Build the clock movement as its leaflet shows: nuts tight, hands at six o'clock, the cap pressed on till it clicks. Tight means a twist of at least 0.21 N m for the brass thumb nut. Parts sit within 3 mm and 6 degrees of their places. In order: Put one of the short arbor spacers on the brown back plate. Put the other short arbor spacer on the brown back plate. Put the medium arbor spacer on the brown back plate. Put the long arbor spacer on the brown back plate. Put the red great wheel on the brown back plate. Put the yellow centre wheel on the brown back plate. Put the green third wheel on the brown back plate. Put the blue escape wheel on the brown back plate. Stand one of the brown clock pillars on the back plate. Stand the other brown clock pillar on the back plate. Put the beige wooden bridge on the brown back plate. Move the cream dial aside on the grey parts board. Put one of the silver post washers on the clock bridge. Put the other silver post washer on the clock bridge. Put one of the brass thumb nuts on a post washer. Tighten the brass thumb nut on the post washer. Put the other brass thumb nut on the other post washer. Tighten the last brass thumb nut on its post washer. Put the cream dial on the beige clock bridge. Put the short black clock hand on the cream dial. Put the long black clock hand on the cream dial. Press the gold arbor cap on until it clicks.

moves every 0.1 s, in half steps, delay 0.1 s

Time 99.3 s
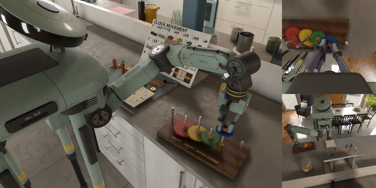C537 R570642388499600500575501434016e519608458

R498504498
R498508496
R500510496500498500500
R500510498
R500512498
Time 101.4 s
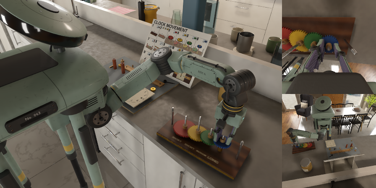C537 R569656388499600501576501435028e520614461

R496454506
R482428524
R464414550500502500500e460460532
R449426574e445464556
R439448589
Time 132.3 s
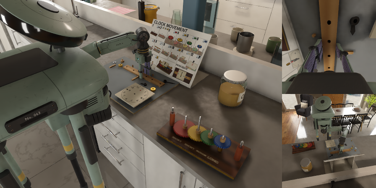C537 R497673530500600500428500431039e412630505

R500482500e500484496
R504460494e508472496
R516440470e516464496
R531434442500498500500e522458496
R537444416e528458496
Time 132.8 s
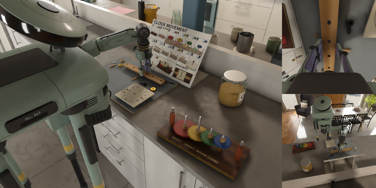C537 R499665528501600500428501431039e414626505

R541454402e530462498
R541466400498498500500e534470500
R541472406e536468498
R545478406498498500500e544468498
R549476400e552464498
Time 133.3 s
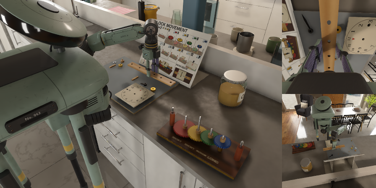C537 R509654504500600501429501429039e422616504

R551476396e558460495
R549476396498498500500e564466495
R547478394e576488503
R545478394e584494503
R545474394500498500500e594500503
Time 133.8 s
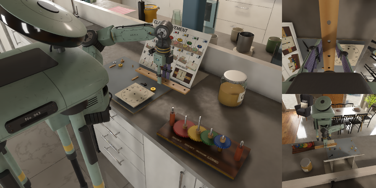C537 R522648477500600500430500428039e438607503

R545470398e594492493
R545474400e598496487
R545480398498498498500e598494479
R547480400e602500473
R547478400e598490461
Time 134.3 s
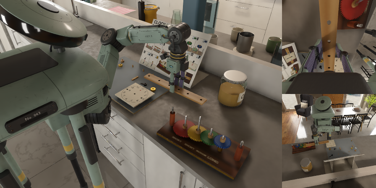C537 R534641449500600501432500427039e464605500

R549476402e598492453
R549474402500498500500e597492445
R547474400e589488437
R545476396500498498500e591498431
R545484396498498498500e585500429
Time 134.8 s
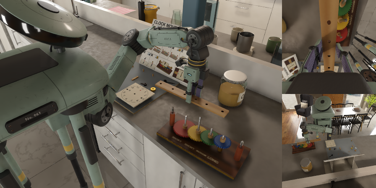C537 R547634423499600501433500426039e491602486

R543498404e567496431
R533514424e544496446
R523526444500498498500
R512526472
R504520494
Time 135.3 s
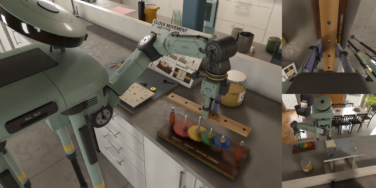C537 R557635400500600501434500425039e508602470

R500512502
R498506502
hold
hold
hold
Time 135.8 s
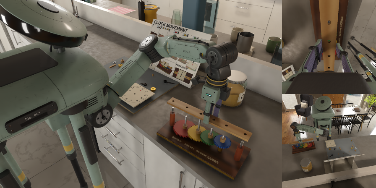C537 R557638399500600500434500425039e508603470

R500502502
R500508500
R500512500
R500512500
R500510500
R498510500
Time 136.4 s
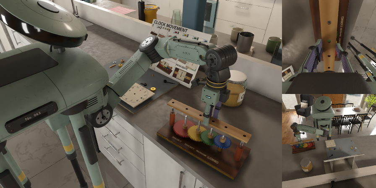C537 R557641399500600500434500425039e509604471

R498512500
R498510502
R500508500
R498510500
R498512500
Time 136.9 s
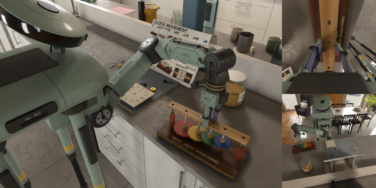C537 R557643399500600500434500425039e509606472

R500512500
R500512500
R500512498
R500510498e498498502
R500510500
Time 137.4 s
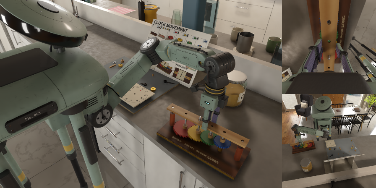C537 R557647399500600500434500425039e509607472

R500510500
R500510500
R500510500
R498510500
R498508502
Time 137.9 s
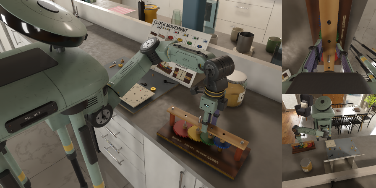C537 R557650399500600500434501425039e509608473

hold
hold
hold
R500506500
R500512502
R500512502
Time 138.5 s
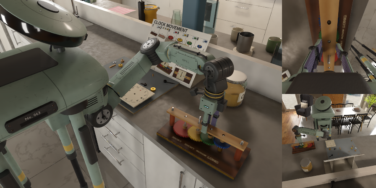C537 R557651399500600500434500425039e509609473

R502508500500500500517
R500504500
hold
hold
hold
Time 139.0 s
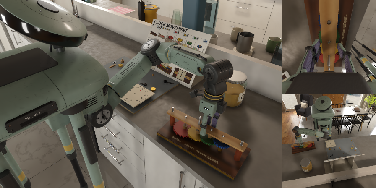C537 R557653399500600500434500425056e510610474

hold
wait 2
R500482502500500500460
R496464508
R478452528e472478516
R460454552e454480538
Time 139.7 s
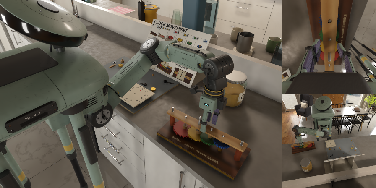C537 R556648400500600500434500425048e509608474

R453470572e443496555
R455488588e439510563
R471496598e439520563
R487496600e448522554
R501500596e456524544
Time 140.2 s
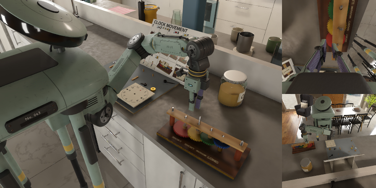C537 R546642421501600500434501425016e494608488

R507502586e466522534
R507500562e476514522
R506498540
R504498518
hold
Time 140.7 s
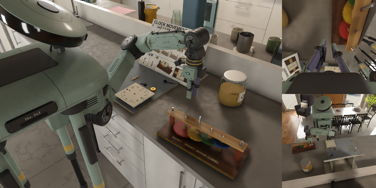C537 R547642439500600500434500425016e486613496

hold
hold
B498499501
B494495503
B488490505
B482485508
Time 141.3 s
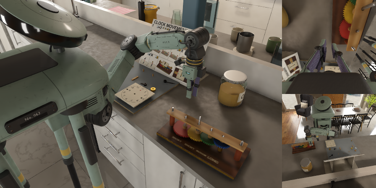C537 R547642438500600500434500425016e485613495

B476480510
B470476513
B465471516
B460467518
B456463519
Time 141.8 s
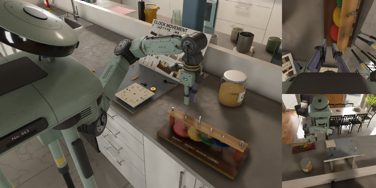C537 R542642427500600500437500422016e478613481

B453461520
B450458522
B448456524
B448456524
B447455524
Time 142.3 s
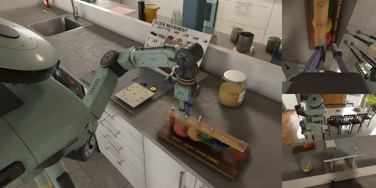C537 R534642404500600500444500417016e466613454

B447456524
B448456523
B449457523
B451459522
B454462521
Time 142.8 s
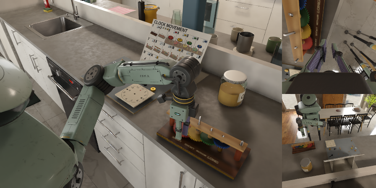C537 R527642380500600500451500413016e455613423

B458465518
B463469516
R502502502 B467473514
B473478512
B479482510
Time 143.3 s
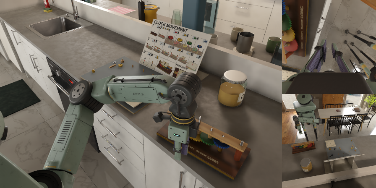C537 R524642360500600500457501410016e448613399

B485488507
B491493504
hold
hold
R510508516504496492500
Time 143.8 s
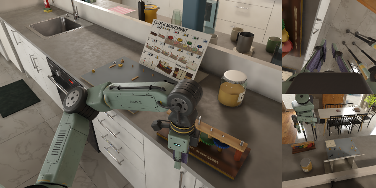C537 R523642354500600500459501409016e447613390

R518514536510490482500
R527520570520484466500
R533522598528478454500e424524519
R527514614530478448500e410528517
R515504620534480448500e406534513
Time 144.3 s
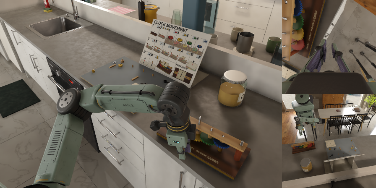C537 R528646368522596515472521406016e437617393

R501496630536482448500e396548511
R485490630538486452500e392554505
R467490628538488456500e386562497
R453492620540488458500e386572489
R443492609538490464500e388572479
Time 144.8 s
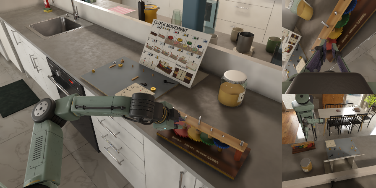C537 R527645401554569548502556417016e411629395

R431490601538490470500
R419494593536492476500
R411500587534494480500
R407510585534494484500e405584439
R407516579532494488500e415580433
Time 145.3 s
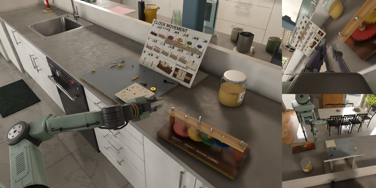C537 R508643427563534570525576441016e383650386

R405522575532496494500
R405528569532498500500
R401538569532500504500
R403544565532502510500
R407554563534506518500
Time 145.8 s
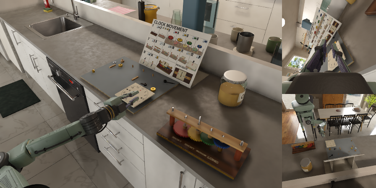C537 R483650447563509577529589466016e364669367

R417564555532510524500
R440568537528514530500
R462566524524516532500
R482554516516514526500
R496540514510512520500
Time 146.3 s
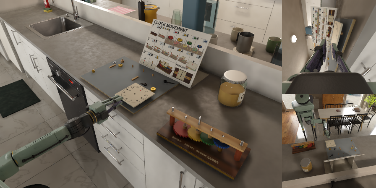C537 R464666459569503572505599491016e354668355

R508520512504506512500
R512506510
R508502508
hold
R500498502
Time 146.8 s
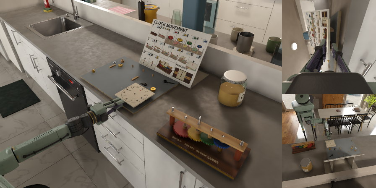C537 R465672463572507569495600495016e355664358

hold
hold
hold
R506498504
R512496510
R518498516
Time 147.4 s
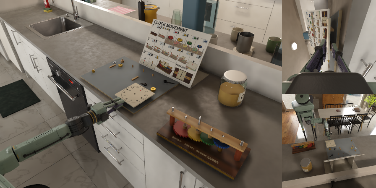C537 R465672463572507569495600495016e356663359

R518500518
R520500518
R518500518
R514500514
R508500508
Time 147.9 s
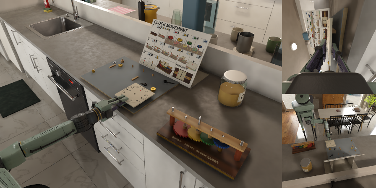C537 R470671468573507569495600495016e360663364

hold
R500500502500500500484
R500496500
R500494500
hold
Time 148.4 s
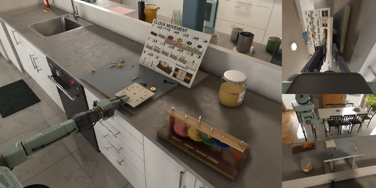C537 R471671469572507569495600495013e361663365

R500498500
hold
hold
R500482500
R500462502
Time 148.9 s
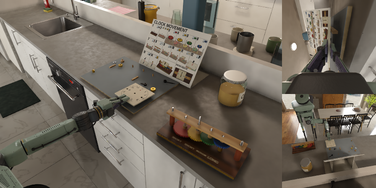C537 R472670469572507569495600495006e361662365

R500452502502502500500
R494452506502502498500
R468470518
R438492529502500498500
R420510537504502496500
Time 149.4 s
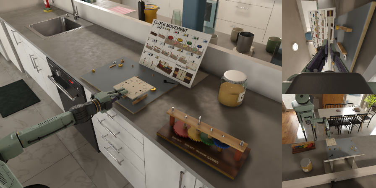C537 R469660471573506568495600495006e360653366

R414522541
R410530543502500498500
R412530541502500498500
R412530541502500496500
R414530543502500496500
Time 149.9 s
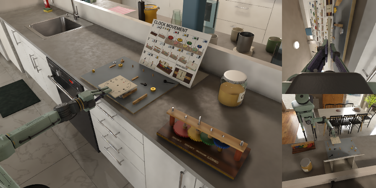C537 R446666481574503567498600498006e357653362

R420532541502500498500
R432530535
R452526526502500498500
R466524516
R480518510
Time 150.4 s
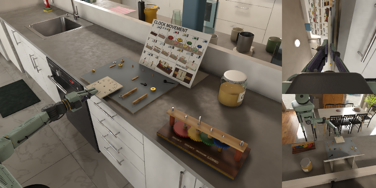C537 R427674491575500566500600500006e359657364

R492510504
R500498502
R500490502
R500490500
R502494500
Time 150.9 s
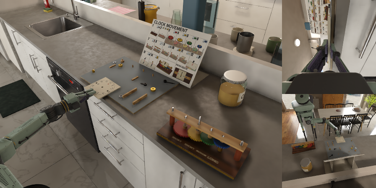C537 R424675492575500567500600500006e359658365

hold
R502498500502502500500
R500500500
hold
hold
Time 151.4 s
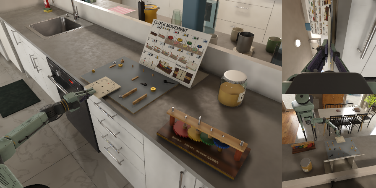C537 R425675492575500566500600500006e359658365

hold
R500502500
R500508500
R500512500
R500514500
R500510498
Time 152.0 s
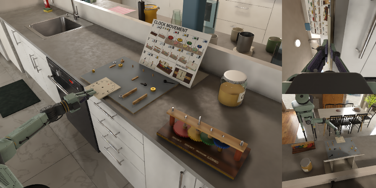C537 R425676492575500566500600501006e360659365

R500498500
R500498500
hold
hold
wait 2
R498500498500500500514
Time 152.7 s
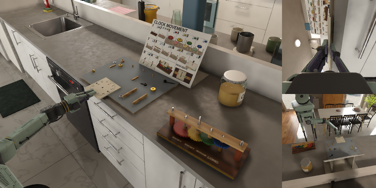C537 R425677492575500566500600500006e360659365

R498500498500500500512
hold
hold
hold
hold
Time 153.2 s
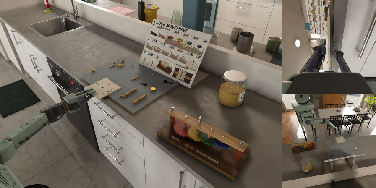C537 R424677492575500566500600500020e359659365

hold
hold
hold
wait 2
R486500486
R474502474
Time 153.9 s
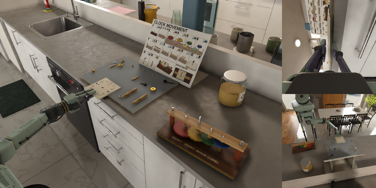C537 R424677492575500566500600500018e359659365

R478500480e484480480
R494500492e496464500
Re504456512
Re506454510
Re510452512
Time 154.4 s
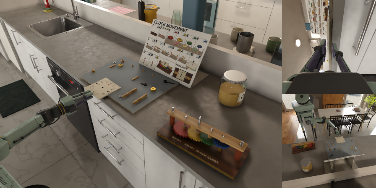C537 R421677488575500566500600500018e357653362

Re512452514
R496500498498498502520e508452506
R486496490494492506500e492458484
R478492484488482510500e480456468
R478490488480470518500
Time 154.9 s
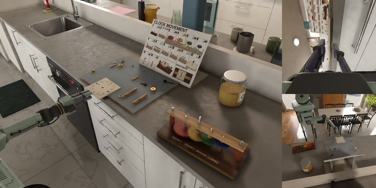C537 R419676487572504569497600497027e358641363

R486486494474460522500
R490488494470458522500
R490488494466456520500
R490488494464456518500e504466492
R492486492462456516500e520454510
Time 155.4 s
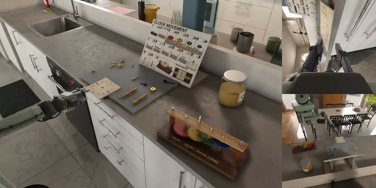C537 R415673485540535585486594468038e354629354

R492486490462456514500e528454522
R494484492462456510500e532476536
R496486492462456506500e536488544
R498488492462456504500e544490552
R500484492460454500500e551490558
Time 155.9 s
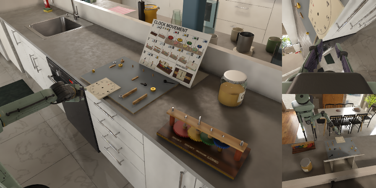C537 R413669482503566575498576434038e360622360

R500486492460456496500e555500563
R500488492462456494500e561494561
R502488492462456492500
R504484490464454488500
R506484490464454484500
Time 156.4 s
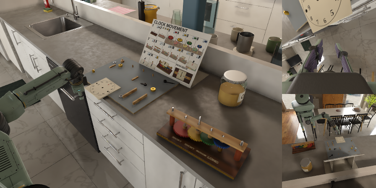C537 R414665479483588544532547418038e375620374

R506486492466454482500
R506488492468456480500
R506488490472460478500
R506486492476464478500
R504488494480468482500e548500520
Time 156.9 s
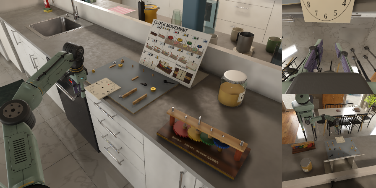C537 R415662476491599511569514429038e391620386

R502494496486476486500e534494512
R502496496492484490500
R500498496496492494500
R500500498498496498500
R500500500
